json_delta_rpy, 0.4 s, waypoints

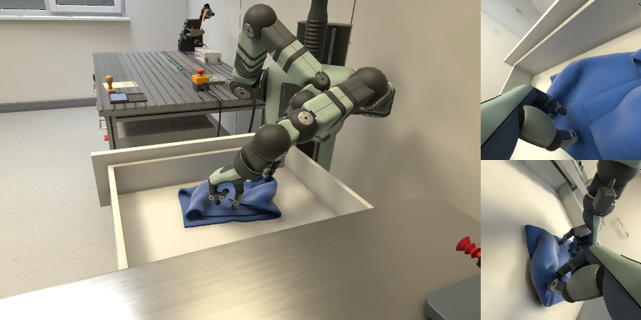R 457 3 812, 12 -13 -98, 93 -33 16, 0, tips 12 34 104, 13 48 105, 6 38 53, -8 36 47. L 588 -53 794, -1 0 -100, 0 100 0, 16, tips 13 -19 105, 13 -59 105, 6 -36 62, -8 -34 56. Camera 1155 200 1221, -83 -32 -45, -38 92 4

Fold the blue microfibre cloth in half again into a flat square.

{"right": {"position": {"x": 0.1, "y": -0.2, "z": -0.1}, "thumb": {"thumb_x": 6.2, "thumb_y": 34.8, "thumb_z": -21.9}, "index": {"index_x": 7.9, "index_y": -34.4, "index_z": -22.3}, "middle": {"middle_x": 0.0, "middle_y": 0.1, "middle_z": 0.0}, "ring": {"ring_x": 0.0, "ring_y": -0.7, "ring_z": 0.6}}, "left": {"position": {"x": -1.1, "y": -0.1, "z": -4.0}, "rotation": {"roll": -0.2, "pitch": -0.2, "yaw": 0.3}, "grip": 0.18, "thumb": {"thumb_x": 0.2, "thumb_y": 0.0, "thumb_z": 0.0}, "index": {"index_x": 0.0, "index_y": -0.2, "index_z": 0.0}, "middle": {"middle_x": 0.0, "middle_y": 0.0, "middle_z": 0.6}, "ring": {"ring_x": 0.0, "ring_y": 0.1, "ring_z": 0.2}}}
